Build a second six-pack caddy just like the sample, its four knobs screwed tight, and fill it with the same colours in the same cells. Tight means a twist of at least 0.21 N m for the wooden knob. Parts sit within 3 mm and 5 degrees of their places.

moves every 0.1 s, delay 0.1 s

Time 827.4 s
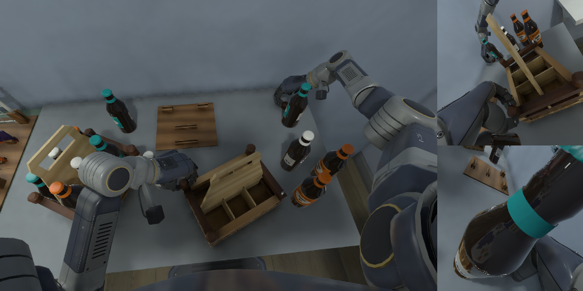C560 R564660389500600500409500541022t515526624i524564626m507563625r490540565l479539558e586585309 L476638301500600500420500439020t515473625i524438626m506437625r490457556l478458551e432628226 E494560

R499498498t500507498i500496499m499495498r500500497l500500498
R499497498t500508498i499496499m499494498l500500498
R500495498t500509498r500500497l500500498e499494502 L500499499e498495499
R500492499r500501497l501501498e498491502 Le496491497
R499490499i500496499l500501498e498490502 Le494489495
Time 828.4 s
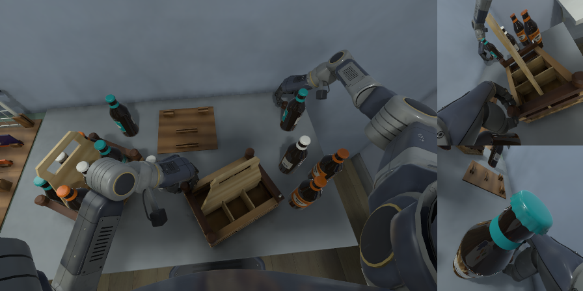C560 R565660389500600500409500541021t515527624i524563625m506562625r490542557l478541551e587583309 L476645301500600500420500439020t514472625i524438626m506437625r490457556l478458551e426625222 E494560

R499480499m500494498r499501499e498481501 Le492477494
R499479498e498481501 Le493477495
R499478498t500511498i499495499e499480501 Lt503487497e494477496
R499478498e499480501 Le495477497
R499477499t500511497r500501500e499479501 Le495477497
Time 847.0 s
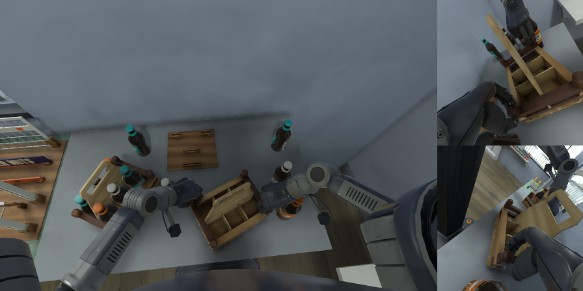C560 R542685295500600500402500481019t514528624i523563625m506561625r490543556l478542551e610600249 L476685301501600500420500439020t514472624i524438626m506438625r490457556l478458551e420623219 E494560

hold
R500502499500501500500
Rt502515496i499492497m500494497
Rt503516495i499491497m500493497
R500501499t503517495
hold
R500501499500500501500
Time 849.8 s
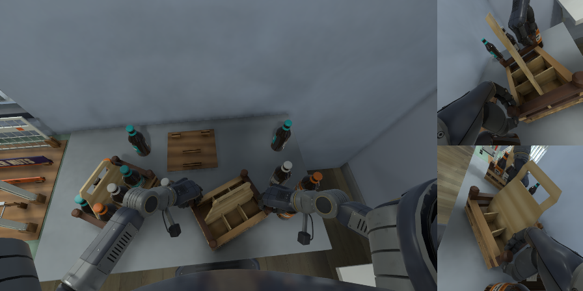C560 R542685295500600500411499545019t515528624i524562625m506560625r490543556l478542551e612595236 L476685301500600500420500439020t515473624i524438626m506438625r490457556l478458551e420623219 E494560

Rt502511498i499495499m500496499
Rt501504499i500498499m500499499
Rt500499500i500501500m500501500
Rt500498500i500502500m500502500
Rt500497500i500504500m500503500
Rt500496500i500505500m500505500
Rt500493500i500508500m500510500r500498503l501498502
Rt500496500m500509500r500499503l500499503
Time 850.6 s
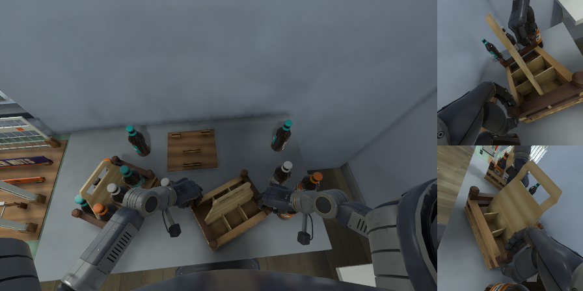C560 R542685295499600500411499545029t515523624i524567625m507565625r490543556l478542551e612595237 L476685301500600500420500439020t515473624i524438626m506438625r490457556l478458551e420623219 E494560

Rt500499500r500498506l501498506
Ri499502500r500499503l500499505
Rr500500502l500500503
R500499499r500500502l500500502
R500499499500497500500
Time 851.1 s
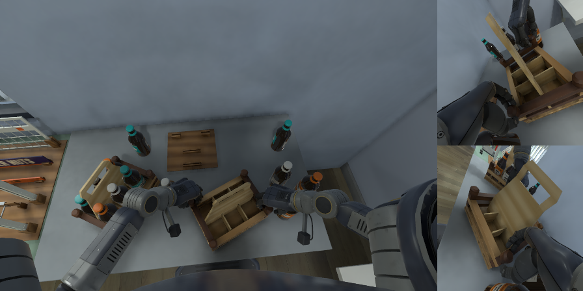C560 R542685295500600500411499545038t515520624i524573625m507573625r490541562l478540557e612595237 L476685301500600500420500439020t515473624i524438626m506438625r490457556l478458551e420623219 E494560

R500499498500482499500r500500502e511491530
R500500499500466499500r500500502l500500501e512490547
R500499501500458500500
R499499501500457501500
R499499499500457501500r500499501
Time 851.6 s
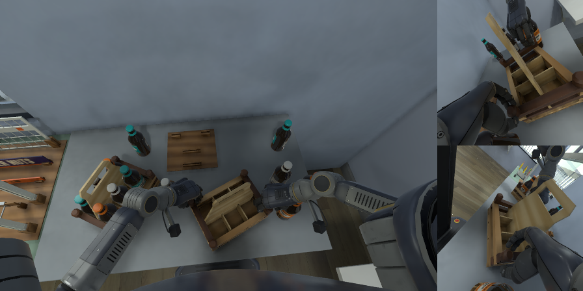C560 R542685295500600500401500487038t515520624i523573625m507573625r490541565l478539559e615592257 L476685301500600500420500439020t515473624i524438625m506438624r490457556l478458551e420623219 E494560

R499500499500457500500
R499500499500458500500e487499549
R499499499500458500500e484497548
R500499499500457500500e480497546
R500500499500457500500e476496544 Lt501488497m500503499
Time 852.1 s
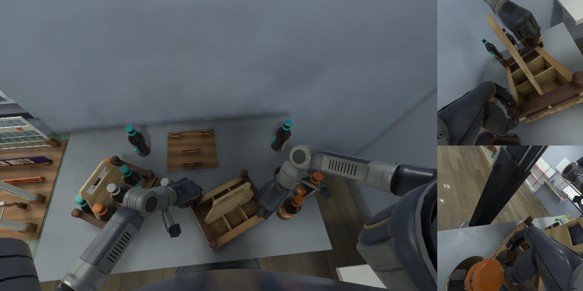C560 R542685295499600499442499419038t515520624i523573625m507573625r490540566l478539559e607592283 L476685301500600500420500439020t515473624i524438625m506438624r490457556l478458551e420622219 E494560

R500500499501458500500e474496542
R500500499501461500500e474496536
R500500499500476499500
R500500499500492499500
hold
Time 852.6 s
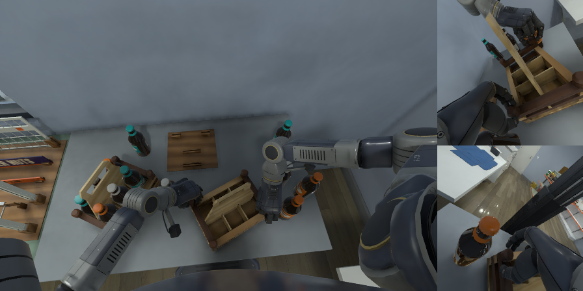C560 R542685295500600500492500400038t515520624i523573625m507573625r490540566l478539559e598590297 L476685301501600500420500439020t514473624i524438625m506438625r490457556l478458551e420622219 E494560

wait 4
R499500499
hold
R500500499
hold
Rt500505500i500497500m500497500
R500500497i500496500m500496500
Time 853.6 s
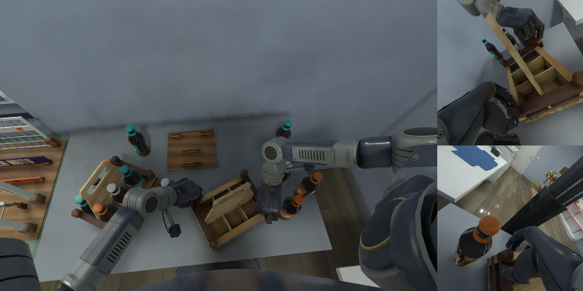C560 R542685295500600500492500400036t515521624i523573625m507572625r490540566l478539559e597591298 L476685301500600500420500439020t514473624i524438625m506438625r490457556l478458551e420622219 E494560

R501499496t500505500m500496500
R501499497t500504500i500496500m500496500
Rt500504500i500496500m500496500
Rt500504500m500496500
Rt500499500i500496501m500496501
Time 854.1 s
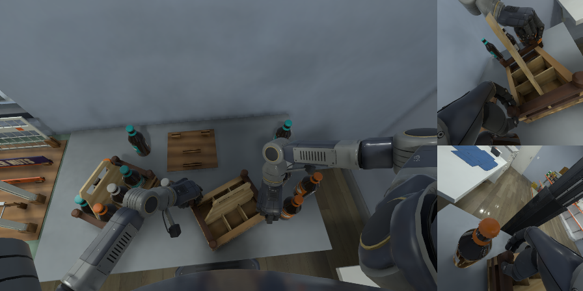C560 R542685294500600500492500400025t515527625i523567625m507566625r490540566l478539559e598590297 L476685301500600500420500439020t514473624i524438625m506438625r490457556l478458551e420622219 E494560

Rm500496500
Ri500495500m500501500
Ri500493500
R500500499500501500500t500504499i500497499m500498499
R500500499500506500500t501509498i499495498m500494498r500500498l501500499
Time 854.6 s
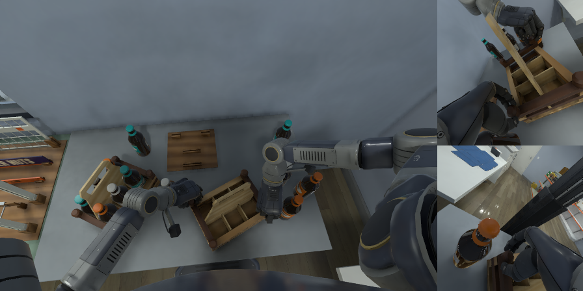C560 R543685294500600499491499400023t515526625i524562626m507565625r490540566l478539559e598590297 L476685301500600500420500439020t514473624i524438625m506438625r490457556l478458551e420622219 E494560

R500500499500512500500t501509498r500500497l501500497
R499500499500515500500t501509498i499495498
R499499499500515500500t502510498m499494499r500500497l500500497
R499499499500515500500t502512497i499494498m499494498r500500497
R499500499500515500500l500500498
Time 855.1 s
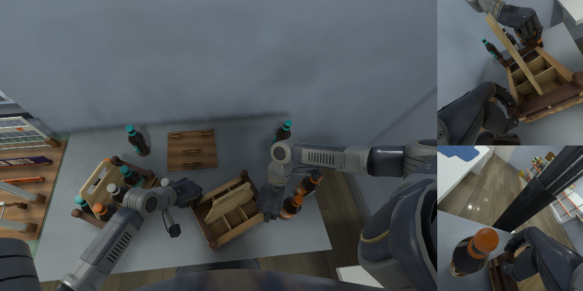C560 R542685294500600499469499405020t515527624i524562625m506563625r490540562l479540556e601592292 L476685301500600500420500439020t514473624i524438625m506438625r490457556l478458551e420622219 E494560

R500500499501515500500r500500497l501501498e510499487
R500499499501515500500t501512497l501501498e510499487
R500499499500515500500e509500485
R500500499500515500500m500494498r500501498l500500498e508501484
R500500499500515500500e507501484
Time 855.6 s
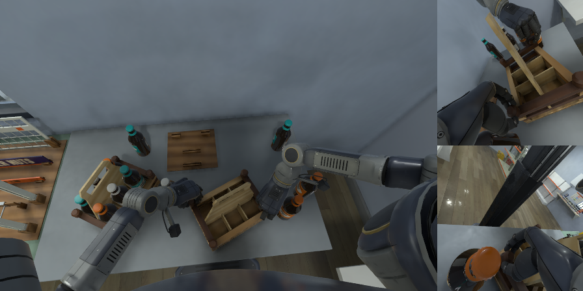C560 R542685294500600500440500420020t515528624i524562625m506563625r490540559l479540553e607592282 L476685301500600500420500439020t514473624i524438625m506438625r490457556l478458551e420623219 E494560

R499500499500515500500e507501484
R499500499500515500500r500501499l500501499e507501484
R500500499500515500500e507501483
R500500499500515500500e507501483
R500499499501515500500r500501499e506500483
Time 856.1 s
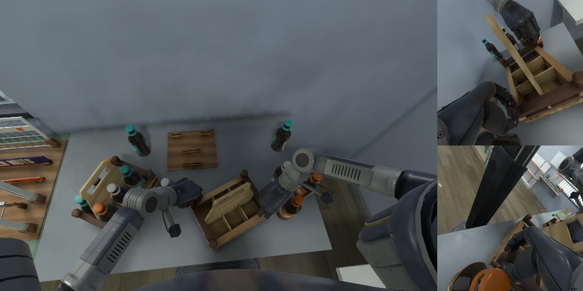C560 R542685294499600500420499440020t515528624i524561625m506563625r490541557l479541551e611593273 L476685301500600500420500439020t514473624i524438625m506438625r490457556l478458551e420623219 E494560

R500499499501515500500 Lt503488497
R500500499500515500500
R499500499500515500500m500493497r499501499
R499500499500515500500
R500499499500515500500
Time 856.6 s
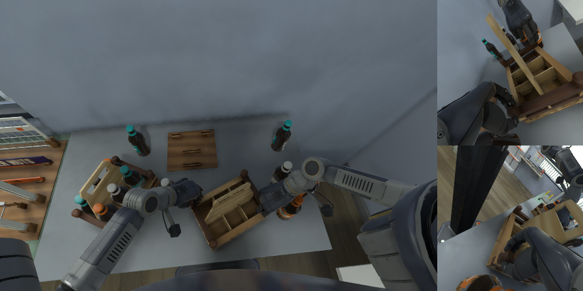C560 R542685294499600500406499465020t515528624i524561625m507563625r490543556l478541551e614593263 L476685301500600500420500439020t515473624i524438625m506438625r490457556l478458551e420623219 E494560

R500499499500515500500i499495499
R500500499500515500500
R500499499500515500500e503498486
R500500499500515500500e503497487
R500500499500515500500
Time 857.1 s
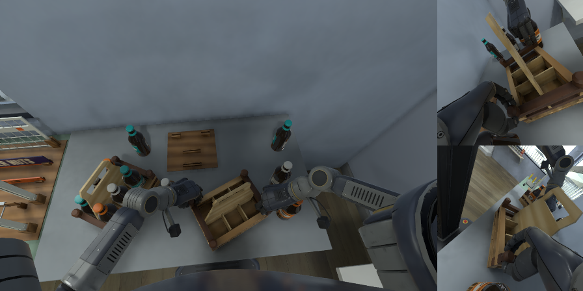C560 R542685294499600500400499490020t515528624i524562626m507563625r490543556l478541551e615593256 L476685301500600500420500439020t515473624i524438625m506438625r490457556l478458551e420622219 E494560

R500500499501515500500
R500500499501515500500
R500499499500515500500t502512497i499494498
R500499500500514500500i499495498
R500500500500515500500e502495494
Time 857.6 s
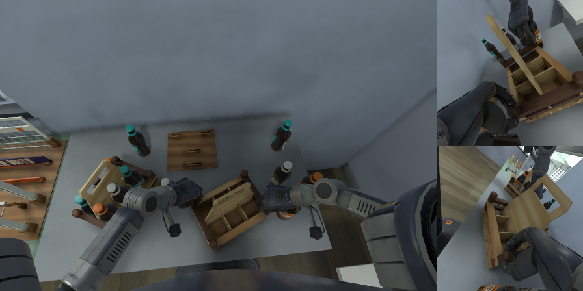C560 R542685294499600500402499521020t515528624i524562625m507563625r490543556l478541551e615592247 L476685301500600500420500439020t515473624i524438625m506438625r490457556l478458551e420623219 E494560

R501500499500514499500e502495495
R501499499500508499500e501498495
R500499499500503500500i499494498m499492497e500500497
Rt501514496i499493498
Rt501512497i499494499
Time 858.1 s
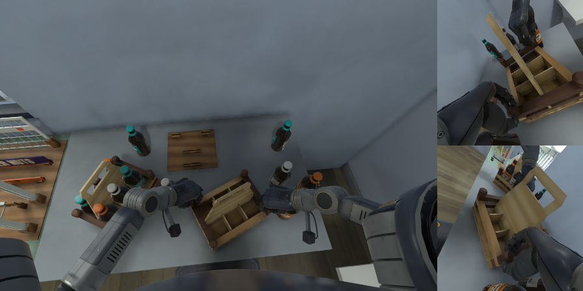C560 R542685294500600500406500535019t515528624i524562625m506564625r490543556l478541551e616591245 L476686301500600500420500439020t515473624i524438625m506438625r490457556l478458551e420623219 E494560

Rt501508498i499496499m500494498
Rt500503499i500499499m500498499
Rt500499500i500501500m500501500
Rt500498500i500502500m500502500
Rt500497500i500503500m500503500
Rt500496500i500504500m500504500
Rt500495500i500509500m500507500r500498504l500500503
Rt500496500r500499504l500499503
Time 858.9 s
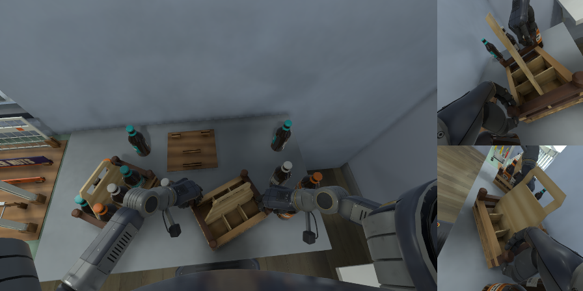C560 R542685294500600500406500535029t515524624i524567625m506568625r490543556l478541551e615591245 L476686301500600500420500439020t515473624i524438625m506438625r490457556l478458551e420623219 E494560

Rr500498507l501498506
hold
R500500499500497500500r500500503l500500503
R500500499500483500500r500500502l500500502
R500500499501468500500r500500502l500500502
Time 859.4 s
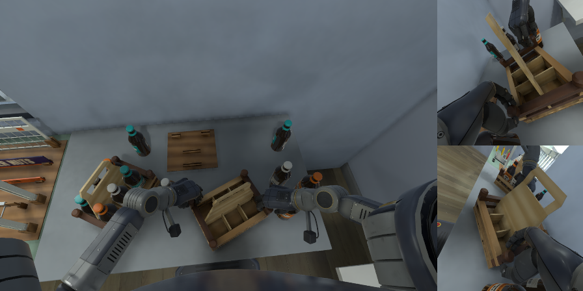C560 R543685294500600500405500530038t515521624i524573625m506573625r490541564l479540558e616591246 L476686301500600500420500439020t515473624i524438626m506438625r490457556l478458551e420623219 E494560

R499499500500461500500
R498499499500460500500r500500501
R498499499500460500500 Lt501488497m500502499
R499500499500460500500
R499500499500460500500
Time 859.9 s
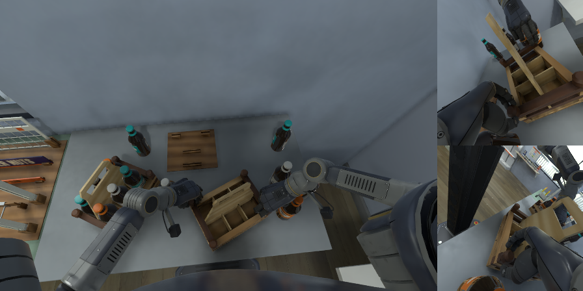C560 R542685294499600500413499451038t515521624i524573625m506573625r490540565l479540559e613591271 L476686301500600500420500439020t515473624i524438625m506438625r490457556l478458551e420623219 E494560

R499500499500460500500e483498544
R500499499500460500500e480496544
R500499499500461500500e477496541
R500500500500461500500e474497538
R500500500500463499500e474497534
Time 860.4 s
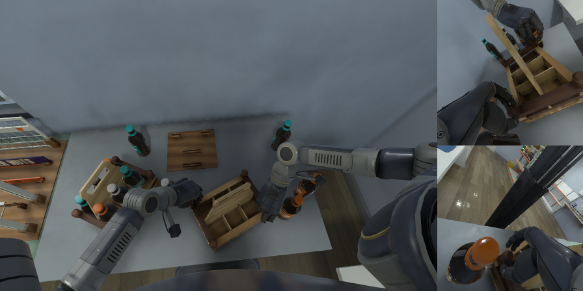C560 R542685294499600499471499404038t515521624i524573625m506573625r490540566l479540559e601590293 L476686301500600500420500439020t515473624i524438625m506438625r490457556l478458551e420623219 E494560

R500499499500477499500e483498520
R500500499e494499507
hold
hold
R500499498t500503500i500495500m500496500
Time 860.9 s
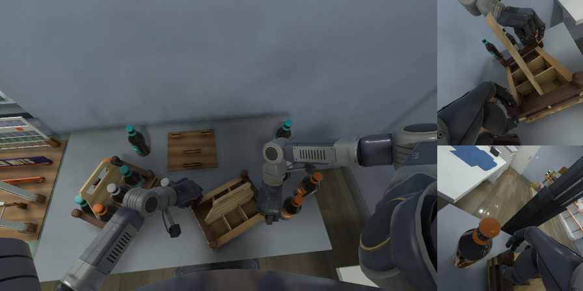C560 R543685294500600499491499400038t515521624i524573625m506573625r490540566l479540559e597589299 L476685301500600500420500439020t514473624i524438626m506438625r490457556l478458551e420622219 E494560

R500499497t500504500m500495500
Rt500504500i500494500m500495500
Rt500503500i500494500m500495500
Rt500503500i500494500m500495500
Rt500498500i500494500m500495500
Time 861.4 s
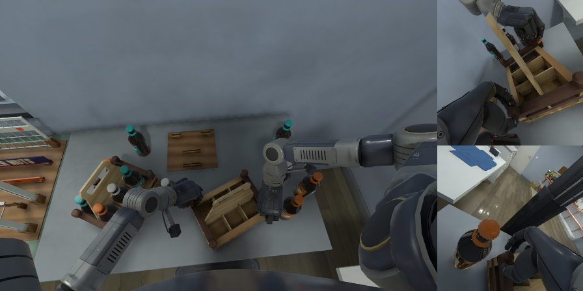C560 R543685294500600499490499400025t515525624i524564626m506565625r490540566l479540559e597589298 L476685301500600500420500439020t514473624i524438625m506438625r490457556l478458551e420622219 E494560

Rt500498500i500494500m500495500
Ri500494500m500495500
Rt500501500i499498500m500499500
Rt500508498i499497498m500498498r500500499l500500499
R500500500501506500500t501515497i498494497m500495497r500500497l500500497
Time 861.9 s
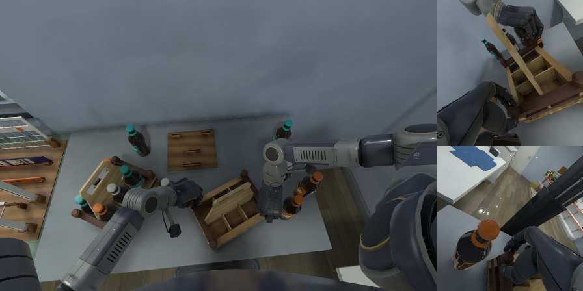C560 R543685294500600499490499400023t515523624i524560626m506561626r490540565l479540559e597589299 L476685301500600500420500439020t514473624i524438626m506438625r490457556l478458551e420622219 E494560

R500500499501512500500t501518496i498492497m499493497
R499500499500515501500t502515497i498491497m499492497r500500497
R499500499500515501500t502515497i499490497m499491497r500500497l501501498
R499499499500515500500t502514497i499491497m500492497l501501498
R499500499500515500500t502512498i499493498m500493498r500501497l501501498
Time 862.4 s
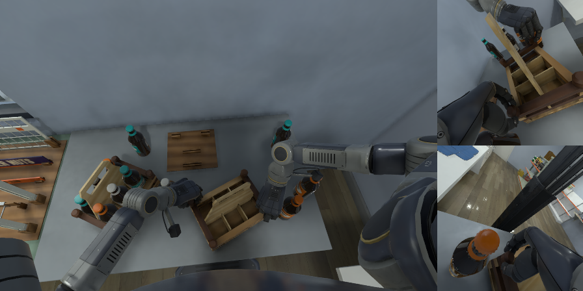C560 R542685294499600500465499406019t514526624i524559625m506561625r490540561l479540555e603590291 L476685301500600500420500439020t514473624i524438625m506438625r490457556l478458551e419622219 E494560

R500500500500515500500t502511498m500494498r500501497l500500498e509500488
R500500500500515500500i499494498l500500498
R500500500500515500500t502513497i499493498m500493497r500501497l500500498
R500500499500515500500t502514496i498492497m500492496l500501498
R500500499500515500500t502516496i498491497m499491496
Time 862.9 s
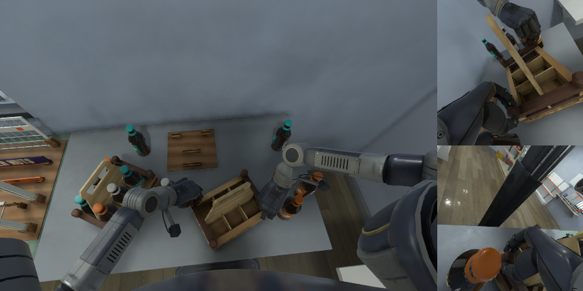C560 R542685294499600500440499420019t514526624i524559625m507561625r490542557l479541552e608591283 L476685301501600500420500439020t514473624i524438626m506438625r490457556l478458551e420623219 E494560

R500500499500515500500r500501499l500501499
R500500499500515500500t503516496
R500500499501515500500e507498486
R500499500501515500500
R500499500500515500500t503513497i499493498m500493497
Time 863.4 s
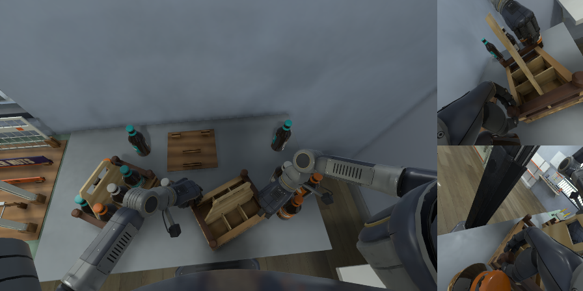C560 R542685294499600500421500438019t514526624i524559625m506561625r490543556l478542551e611591276 L476685301500600500420500439020t514473624i524438626m506438625r490457556l478458551e420623219 E494560

R500500499500515500500t503515496i498492497m500492496
R500500498500515500500t503516496m500491496
R500499498500515500500
R501499499500515500500
R501500498500514500500
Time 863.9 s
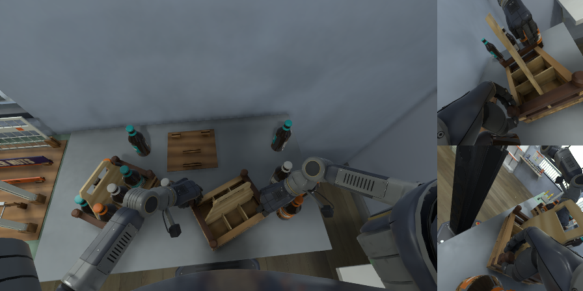C560 R542685294499600500407499463019t514526624i523559625m506561625r490543556l478542551e614591267 L476685301501600500420500439020t514473624i524438626m506438625r490457556l478458551e420623219 E494560

R501500498500514500500
R501500498500515500500
R501500498500515499500e504497487 Lt503488497
R501500498500515499500e503496489
R501500499500515500500e503497487
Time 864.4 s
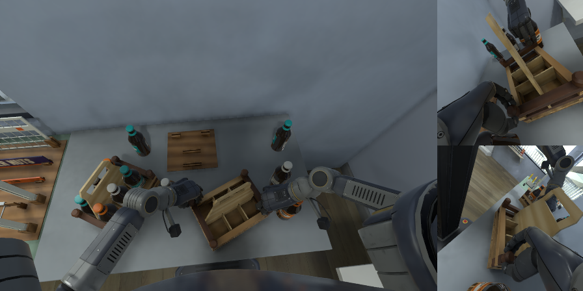C560 R542685294499600500400500490019t514527624i523559625m506562625r490543556l478542551e616591258 L476685301501600500420500439020t515472624i524438626m506437625r490457556l478458551e420622219 E494560

R501500499500515500500 Lt502487497i498511496m500504499
R501499498500515500500 Lt502485496
R501499498500515500500 Lt502489498i498510497m500503499
R501500499500515500500 Lt502487497i498511496m500504498
R501500499500515499500 Lt502486496i498512496m500505498
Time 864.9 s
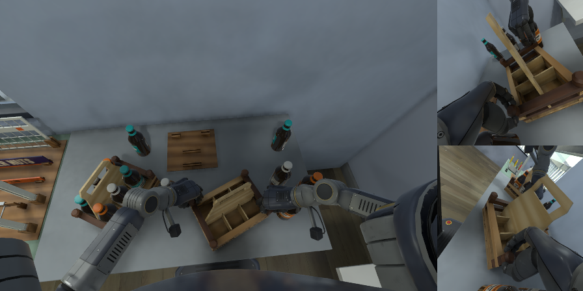C560 R542685294499600500402499519019t514527624i523559625m506562625r490543556l478542551e616590251 L476685301501600500420500439020t515472624i524437626m506437625r490457556l478458551e420623219 E494560

R501499498500514499500e496505478 Lt502484496i498513496
R501499498500508500500e494507478
R501499499500503500500e497503490 Li497513496m500505498
R501500499e500500499
hold
